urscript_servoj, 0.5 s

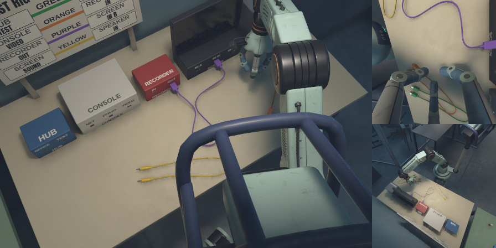R joints 38 28 83 10 79 9, 379 -274 128, -20 24 -95, 60 -74 -31, 27, tips 0 -21 147, 19 11 147, -19 10 147. Torso joints 230. Base. Camera 11 304 1113, 34 -26 -90, -65 -76 -2
servoj([0.6583, 0.4937, 1.4537, 0.1728, 1.3751, 0.1620])
rq_move(207)
set_thumb([0.000, -0.021, 0.147])
set_index([0.019, 0.011, 0.147])
set_middle([-0.019, 0.010, 0.147])
set_torso([0.230])
set_base([0.000, 0.000, 0.0000])

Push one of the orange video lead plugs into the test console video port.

servoj([0.7719, 0.8447, 1.1713, 0.1577, 1.8231, 0.0249])
rq_move(208)
set_thumb([0.000, -0.022, 0.147])
set_index([0.019, 0.011, 0.146])
